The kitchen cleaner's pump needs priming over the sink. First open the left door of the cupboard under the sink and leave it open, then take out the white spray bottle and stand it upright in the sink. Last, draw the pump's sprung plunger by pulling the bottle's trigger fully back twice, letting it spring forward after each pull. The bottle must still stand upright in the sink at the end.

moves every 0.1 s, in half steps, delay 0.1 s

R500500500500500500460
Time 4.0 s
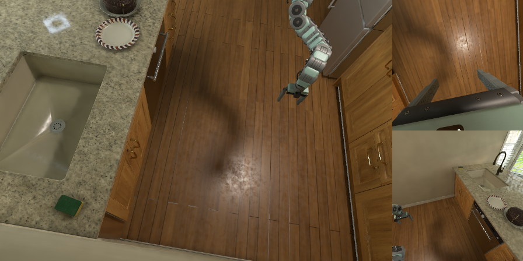C565 R669821453500600500599500484110e696754500

R495514505500494500460
R483532512500488500460
R468554522502478500500
R455568531502470500460e476560517
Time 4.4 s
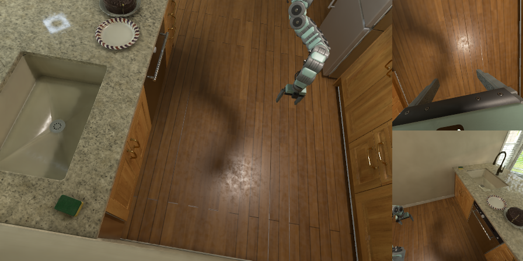C565 R667826455500600500600500490102e696756501

R444576537502464500460e468564520
R438574537502464502460e466550518
R436570538504464502466e466538516
R434562540504464502500
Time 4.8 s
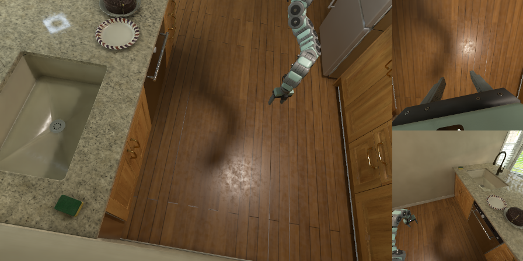C565 R656842463500600503599500515068e689768504

R433556544506462503500
R433554548508464503500e466536516
R433550546509464505500e469524512
R429544547509464505500e469520512
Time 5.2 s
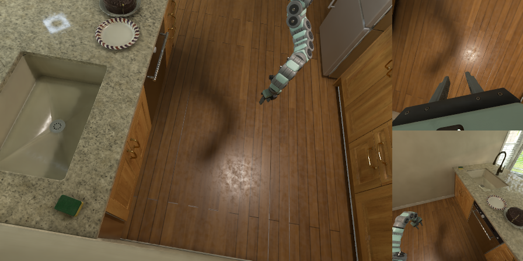C565 R642854472497600508591499541045e681776507

R427538549509464507500e471524513
R421532549509466509500
R419528552511466511500
R420522554511466511500
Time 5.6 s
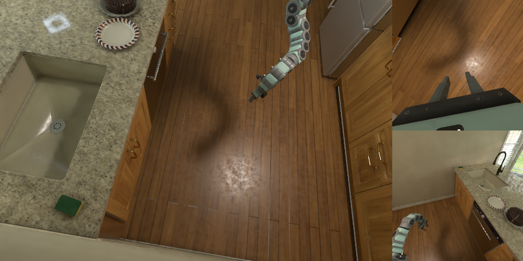C565 R626862482490599513578500563045e674781510

R418518556512466513500
R418514556510468515500
R418510554510468515500
R417504552510468517500
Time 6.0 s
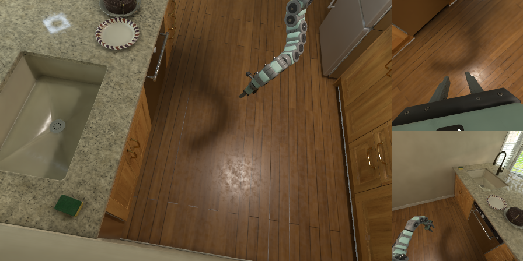C565 R609865494477596517560500580045e669788515

R417500552510468519500
R418498556510468521500
R414494556509468521500
R412486553507470523500
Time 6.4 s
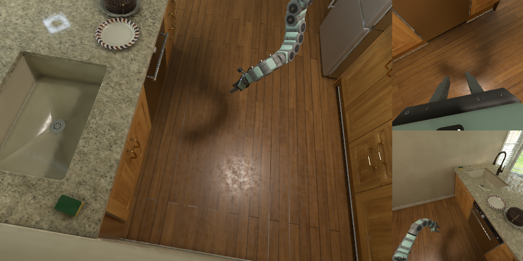C565 R592866505462591517540499592045e665795523

R412480555507470523500e490526555
R414478556505470524500e491526561
R414476558505472526500e490528568
R410470557503472528500e486528572
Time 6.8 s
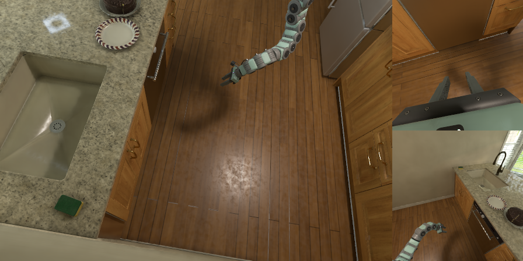C565 R573862517445583511519500598045e662801534

R414468554501472528500e483524575
R417466552501474526500e481520577
R430468540499478522500e480516567
R447472530498484518500e481514559
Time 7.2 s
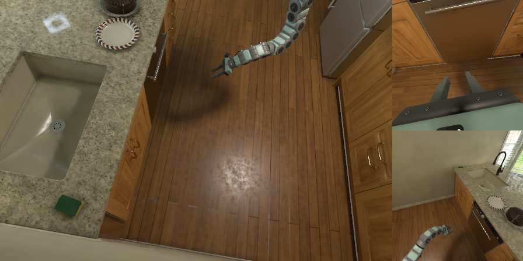C565 R556855528431572501501499600045e658806549

R470482518e485508546
R489494507499496506500e493506523
R496498500
hold
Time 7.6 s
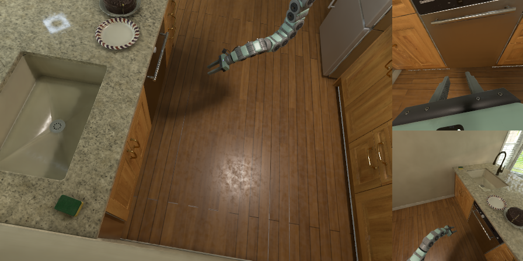C565 R550852531426567496495500600045e654807558

hold
hold
B503500499
B508499499
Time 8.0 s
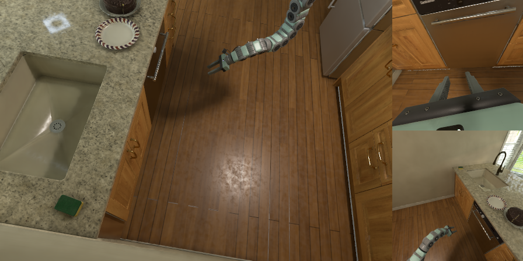C565 R550852531426567496495500600045e655808558

B515498498
B521497497
B526496495
B530496495
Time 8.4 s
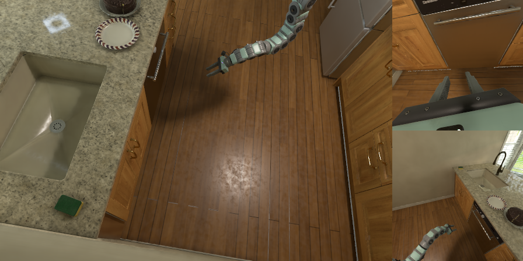C565 R547852525426567496495500600045e653808553

B535495494
B541494493
B546493492
B550493492
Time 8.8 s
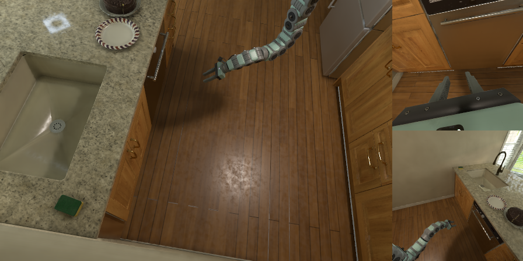C565 R541852512426567498497500600045e647808539

B553493491
B557492490
B560491490
B563491490
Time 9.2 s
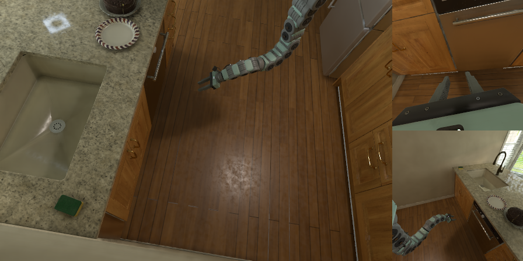C565 R531852493426567500500500600045e638808517

B566491489
B569490488
B570489488
B571489488
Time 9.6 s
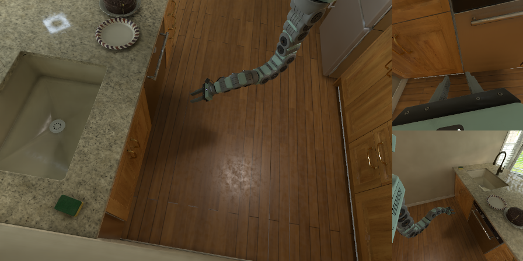C565 R518852470426567503503500600045e627808491

B572490488
B573490488
B573489488
B572489488
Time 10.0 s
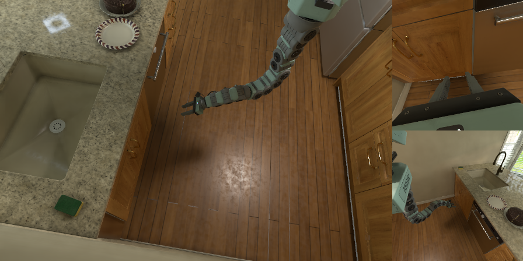C565 R504852445426567505507500600045e613808463

B571490488
B570490488
B568490488
B566490489
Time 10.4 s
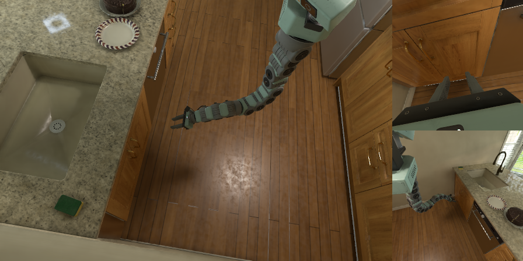C565 R488852422426567508511500599045e598808435

B563491489
B561491490
B557492490
B553493491
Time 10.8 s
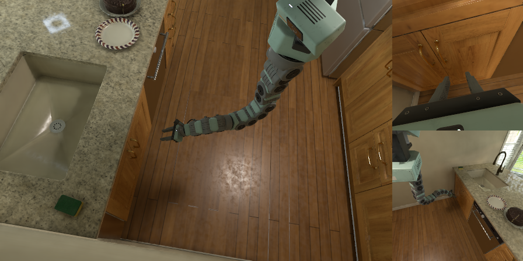C565 R474852402426567510514500599045e584808411

B549493492
B545493493
B541494493
B536495494
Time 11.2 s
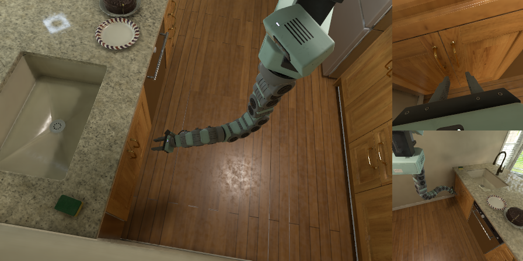C565 R462852386427567512517500599045e572808392

B530496495
B525497496
B520497496
B514498497
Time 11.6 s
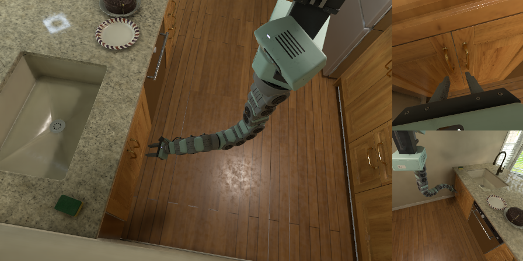C565 R456852377427567513518500598045e564808380

B508499498
hold
hold
R498502500
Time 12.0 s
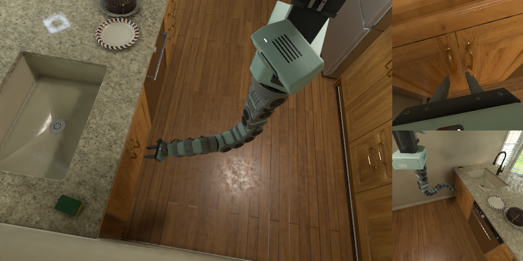C565 R454852375427567514519500598045e562808377

R484512498
R469522496
R457528495
R455532493
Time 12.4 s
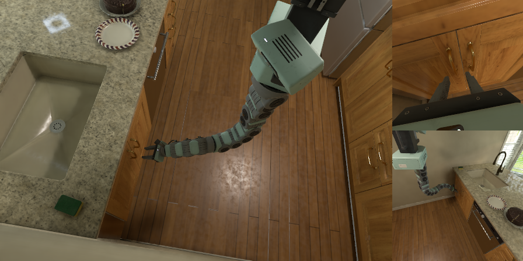C565 R450855375427567514519500598045e559808377

R455532495
R461534496500500498500
R468526500
R474522501
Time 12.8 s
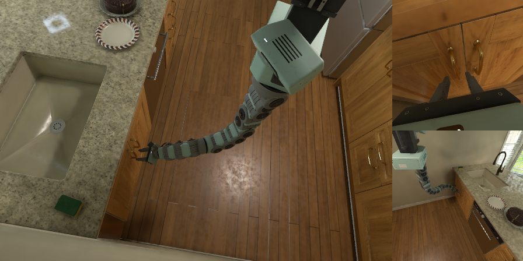C565 R441862374427567515519499598045e550809376

R478520503
R478518503
R476514505
R480514504
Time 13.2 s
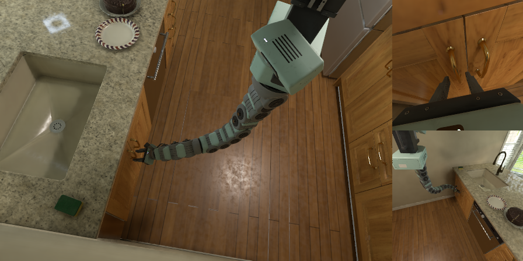C565 R435866375427567514519500598045e544809376

R490512503
hold
hold
R500498500500502500460
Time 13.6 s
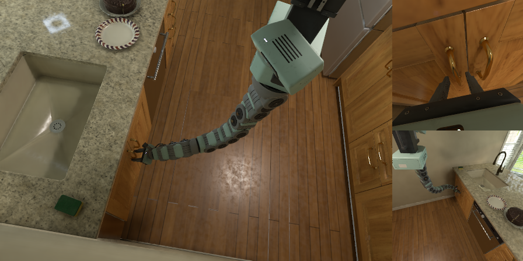C565 R434868375427567514519500598045e541808376

R500498500500502500460e501498490
R500500498500500500460
hold
R498500500500500500464
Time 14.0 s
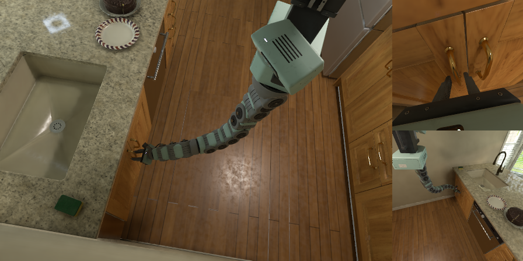C565 R434868375427567515520500598031e541808375

hold
hold
R500498496
R502498496
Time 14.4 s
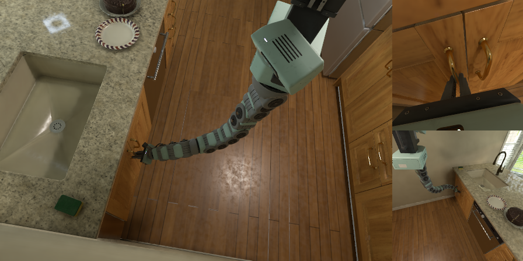C565 R434868376428567515520499598011e541808375

R513498492
R527500487
R546500479500496500500
R561498471
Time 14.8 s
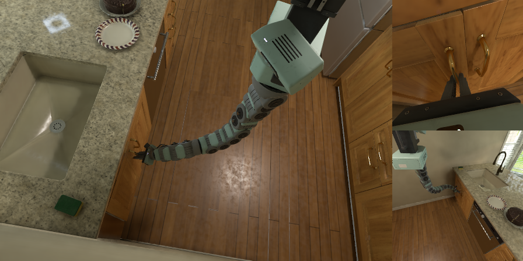C565 R437868375427567515520500598011e543809374

R574498461500496500500e572508481
R575498455e576506475
R577498449e573502473
R574498443502494498500e569500472
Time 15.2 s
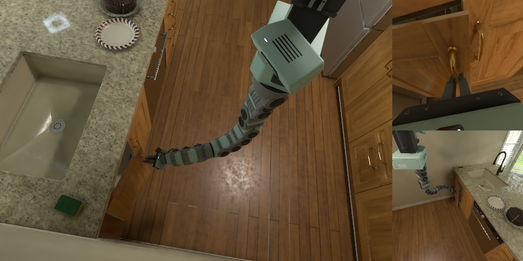C565 R454868367427567514519501598011e559811371

R571498439e567496468
R569500436e563494469
R566500430500494500500e558490465
R564500424e554488463
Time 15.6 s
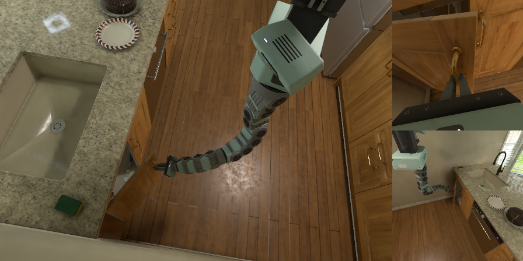C565 R470867356427567513518500598011e574810365

R561502420e546488462
R557502419500494498500e538488463
R553502417
R549502416
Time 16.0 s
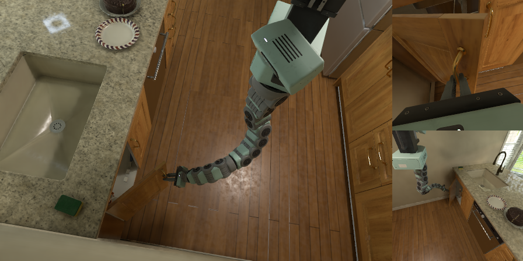C565 R483867340426567511516500599012e585808357

R544502414500496500500
R538502411500494500500
R532500410
R529500406500496498500
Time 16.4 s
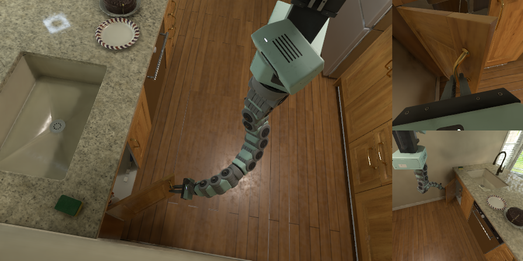C565 R492867323426566511514500599012e589806350

R525498402500494498500
R521498401
R517500401
R512500400498494500500
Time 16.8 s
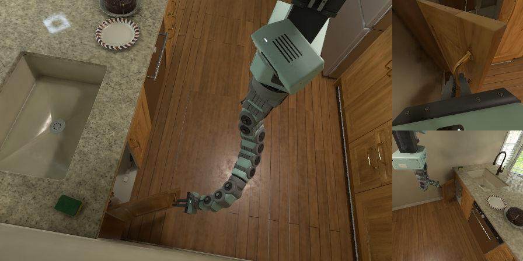C565 R497867303426567510513500599012e586803339

R509502402
R505502405500496498500
R502502411500496496500
R497500426500494496500
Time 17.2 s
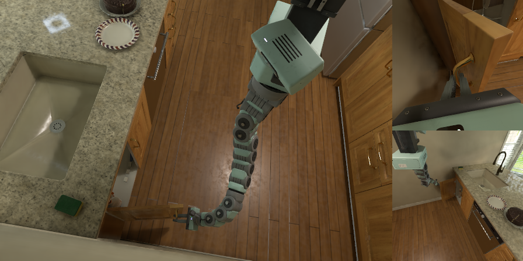C565 R498867283425566509512500599012e578798324

R496500446
R498500462500496498523
R499498478
hold
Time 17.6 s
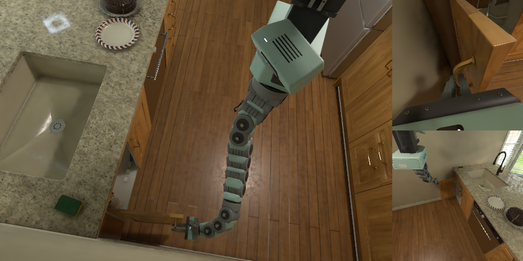C565 R496867272426567508510499600012e568791312

hold
R502500498
hold
hold
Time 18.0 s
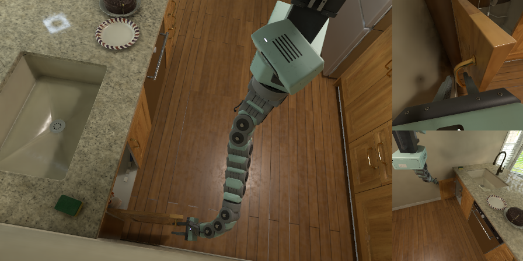C565 R497867272426567507509500600036e568790312

R500500500
R504500500
R522500495e510494497
R545502491
R561502491
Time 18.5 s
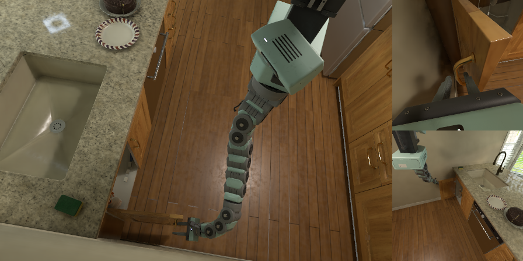C565 R500867271426567507509500600035e569790312

R568502498
R568502512
R562502529500502500500
R543502555
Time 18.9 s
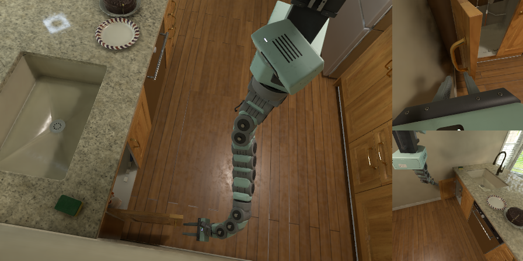C565 R514867272427568507509500600035e579791313

R523504578500504502500
R516504599
R513502607501506506500
R512500605504508514500
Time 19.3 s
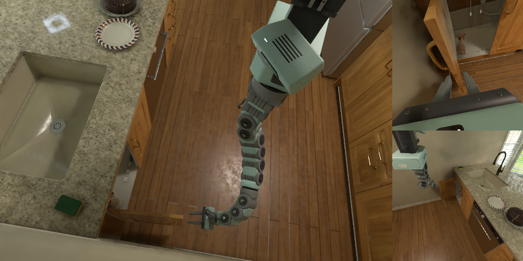C565 R519868288427568508511501599035e593798328

R510498589504508520500
R509500557505508522500
R501500528504506518500
R496498504501504512500
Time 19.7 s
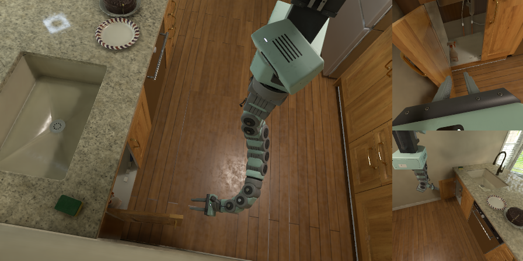C565 R522869305420559513516500599035e602804341

hold
hold
R500500500502500500500
hold
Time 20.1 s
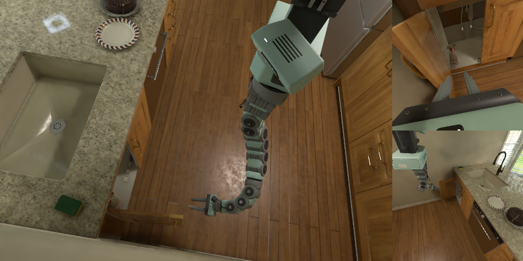C565 R521868305418556514518500598035e602805341

B500497500
B499490502
B498480505
R496500502 B496469507
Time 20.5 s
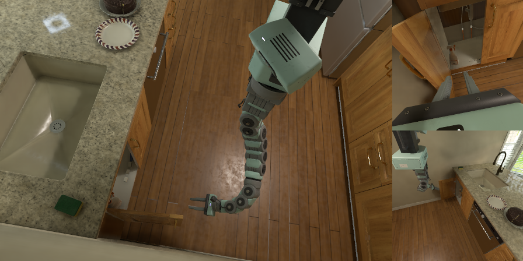C565 R520868306418556514517500599035e600805342

B495459509
B494451511
B494444513
B493439514
